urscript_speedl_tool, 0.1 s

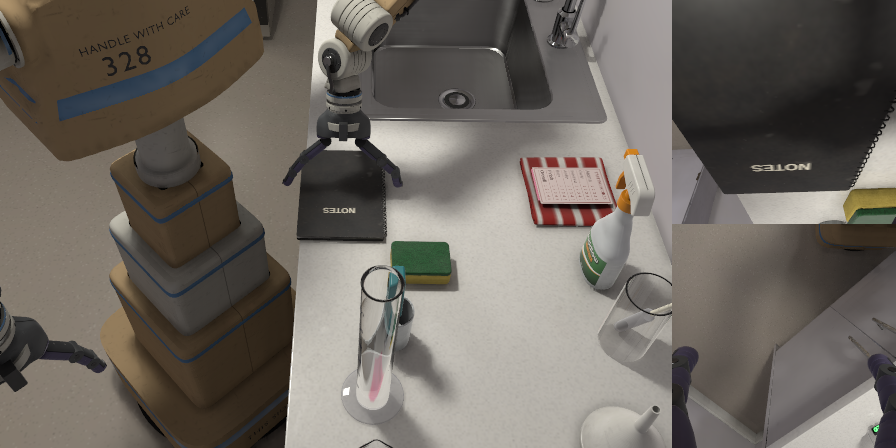R -332 698 317, 0 100 0, 72 0 69, 126, tips 0 -74 146, 0 74 147. L 10 877 810, -1 93 -37, 100 0 -3, 126, tips 0 98 129, 0 -99 131. Camera 1805, 0 77 64, 100 0 0

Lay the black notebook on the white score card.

speedl(in_tool([0.000, 0.000, 0.000, 0.00, 0.00, 0.00]), a=5) # right
rq_move(0) # right
set_thumb([0.000, 0.000, 0.000]) # right
set_index([0.000, 0.000, 0.000]) # right
speedl(in_tool([0.009, 0.003, 0.026, 0.00, 0.00, 0.00]), a=5) # left
rq_move(0) # left
set_thumb([0.000, 0.000, 0.000]) # left
set_index([0.000, 0.000, 0.000]) # left
